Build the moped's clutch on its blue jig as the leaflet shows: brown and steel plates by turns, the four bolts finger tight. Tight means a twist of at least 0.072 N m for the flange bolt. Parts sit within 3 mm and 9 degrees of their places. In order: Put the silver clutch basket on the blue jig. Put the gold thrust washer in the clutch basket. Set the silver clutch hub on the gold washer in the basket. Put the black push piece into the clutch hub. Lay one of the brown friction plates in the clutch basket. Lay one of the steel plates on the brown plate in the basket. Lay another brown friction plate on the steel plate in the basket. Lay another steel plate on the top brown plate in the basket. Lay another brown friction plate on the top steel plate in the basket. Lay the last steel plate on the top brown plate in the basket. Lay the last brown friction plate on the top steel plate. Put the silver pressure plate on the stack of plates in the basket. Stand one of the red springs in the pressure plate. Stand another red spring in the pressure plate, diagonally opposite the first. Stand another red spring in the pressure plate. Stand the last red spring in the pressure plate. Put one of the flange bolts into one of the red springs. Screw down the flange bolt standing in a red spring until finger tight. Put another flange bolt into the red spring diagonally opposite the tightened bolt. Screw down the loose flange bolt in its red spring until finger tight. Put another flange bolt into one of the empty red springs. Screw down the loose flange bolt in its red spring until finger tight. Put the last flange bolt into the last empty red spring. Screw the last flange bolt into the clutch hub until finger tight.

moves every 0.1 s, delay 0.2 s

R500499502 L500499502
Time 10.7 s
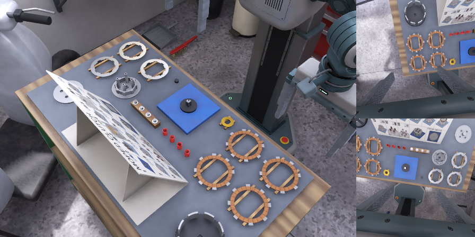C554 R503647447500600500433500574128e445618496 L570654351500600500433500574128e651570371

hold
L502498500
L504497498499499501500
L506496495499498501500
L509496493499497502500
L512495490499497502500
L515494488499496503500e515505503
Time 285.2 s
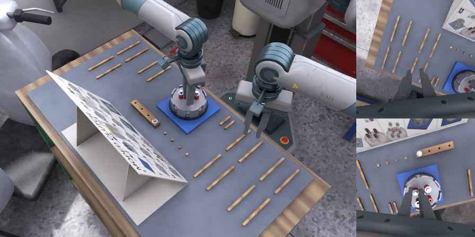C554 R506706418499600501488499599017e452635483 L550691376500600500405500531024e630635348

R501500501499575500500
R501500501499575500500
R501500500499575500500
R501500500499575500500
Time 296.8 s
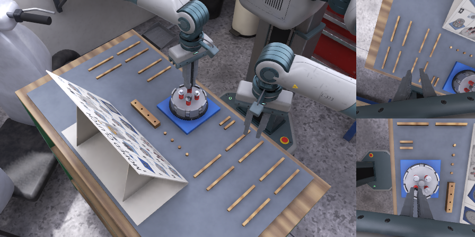C554 R507702432499600500417500444009e447633491 L550691376500600500405500531024e629636348

R501502501500523500500
R501502501500546499500
R501501501499565499500
R501501501499572500500
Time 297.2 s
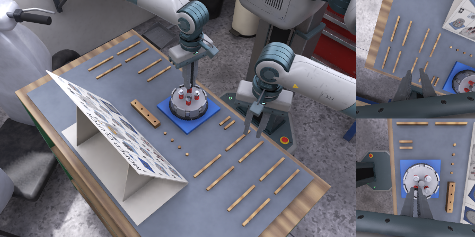C554 R507702432499600500411499454009e447633490 L550691376500600500405500531024e629636348

R501502501500575500500
R501502501500576500500
R501502501500576500500
R501502500499576500500e501505499
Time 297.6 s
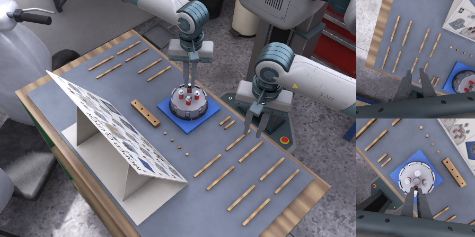C554 R508702432500600500405500530009e447635491 L550691376500600500405500531024e629636348

R500502500499576500500
R500502500500576500500
R500502500500576500500
R500502500499576500500
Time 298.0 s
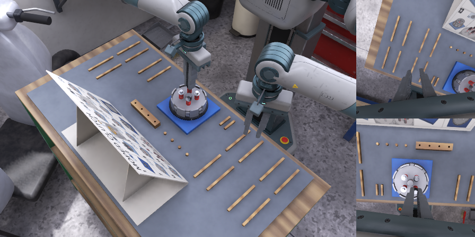C554 R508702431500600500459500591009e447636491 L550691376500600500405500531024e629636348

R500502500499576500500
R500502500499576500500
R500501501499576500500
R499501501499576500500
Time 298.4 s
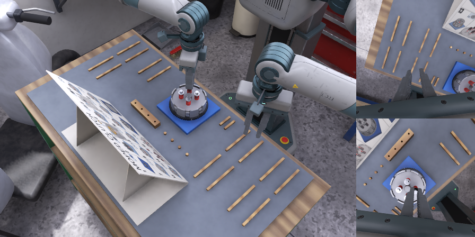C554 R508702431500600500540500592009e448639490 L550691376500600500405500531024e629636348

R499501501499575500500
R499501501499575500500e500507502
R499502501499576500500
R499502501499576500500
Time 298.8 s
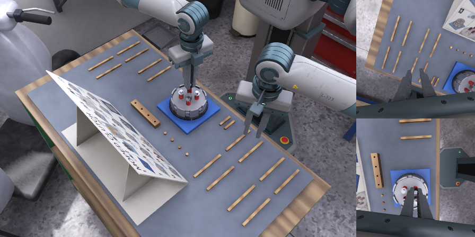C554 R507702431500600500595500532009e448641491 L550691376500600500405500531024e629636348

R499502501500576500500
R499502501500576500500
R500502501500576500500e501508500
R500502501500576500500
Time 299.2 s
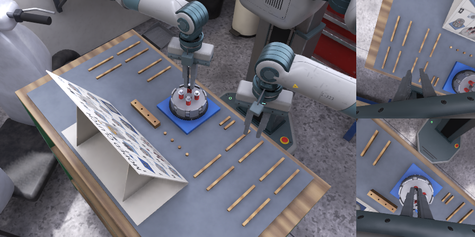C554 R507702431500600500587500451009e448644491 L550691376500600500405500531024e629636348

R500502501500576500500
R500502501500576500500
R500502501500575500500
R500502501500559500500
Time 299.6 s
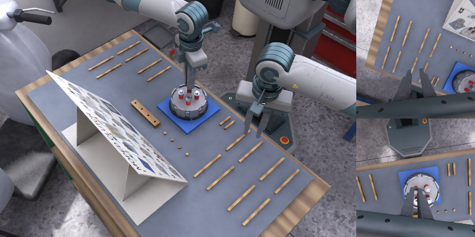C554 R507702431500600500522500402010e448646491 L550691376500600500405500531024e629636348

R500502501500537500500
hold
hold
hold
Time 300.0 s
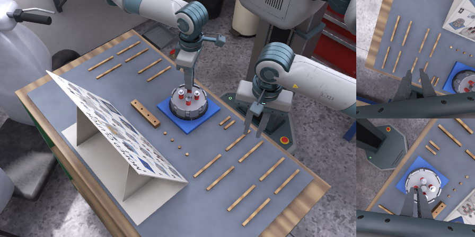C554 R507702431500600500462500407010e449648491 L550691376500600500405500531024e629636348

hold
R500499501
hold
hold
hold
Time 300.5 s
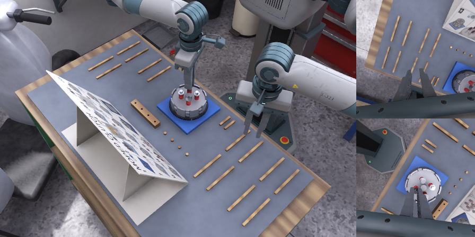C554 R507702431500600500460500409010e449648491 L550691376500600500405500531024e629636348

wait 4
R500499502500500500515
R500499502500500500510
hold
hold
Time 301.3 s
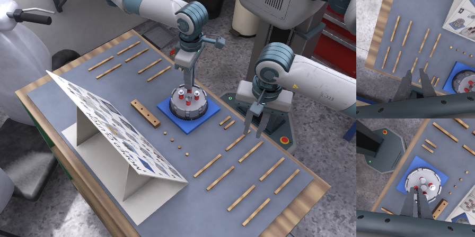C554 R507702431500600500460500409020e449648491 L550691376500600500405500531024e629636348

R500499501500498500500
R501500501499481500500e497487501
R501502500499459500500e497479499
R500502501499440500500
R500501501500431500500
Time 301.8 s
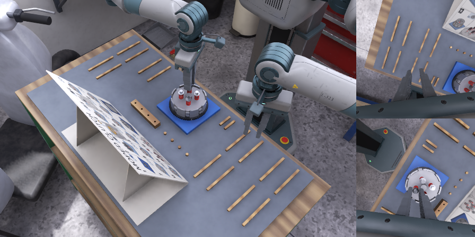C554 R507703431500600500469500405020e448645491 L550691376500600500405500531024e629636348

R500500501500427500500
R500499501500426500500
R501499502500425500500
R501499502500425500500
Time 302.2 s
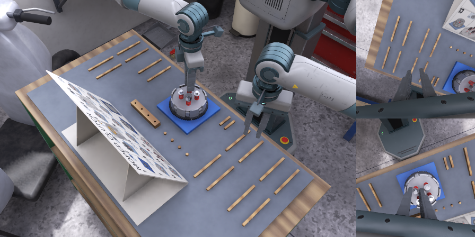C554 R507703431500600500542500409020e448641491 L550691376500600500405500531024e629636348

R501499502500425500500
R500499501500426500500e499492500
R500499501500426500500
R500499501500426500500
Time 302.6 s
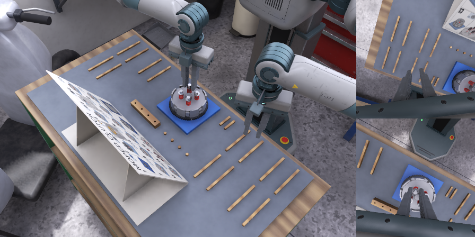C554 R508703431500600500596500471020e448639491 L550691376500600500405500531024e629636348

R500500502500426500500
R500500501500426500500
R500499501500425500500
R500499501500425500500
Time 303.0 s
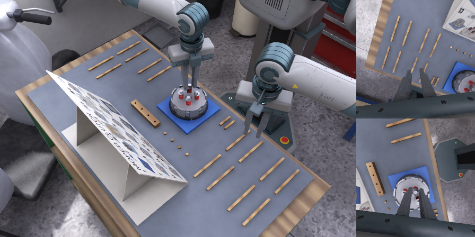C554 R508703431500600500586500550020e447637491 L550691376500600500405500531024e629636348

R500499501500425500500
R500499501500426500500
R500499501500426500500e499494501
R500499501500426500500
